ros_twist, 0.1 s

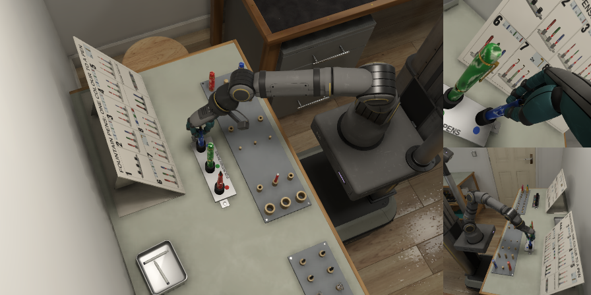R 560 -93 963, -1 0 -100, 98 -20 -1, 3, tips 12 31 105, 19 48 105, 3 47 105. Base. Camera 776 476 2148, -19 -39 -90, -92 38 3

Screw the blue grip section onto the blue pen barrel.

twist: {linear: {x: 0.001, y: 0.002, z: 0.008}, angular: {x: -0.02, y: -0.04, z: -1.39}}
gripper: {position: 0.000}
thumb: {thumb_x: 0.000, thumb_y: 0.000, thumb_z: 0.000}
index: {index_x: 0.000, index_y: 0.000, index_z: 0.000}
middle: {middle_x: 0.000, middle_y: 0.000, middle_z: 0.000}
cmd_vel: {linear: {x: 0.000, y: 0.000}, angular: {z: 0.00}}
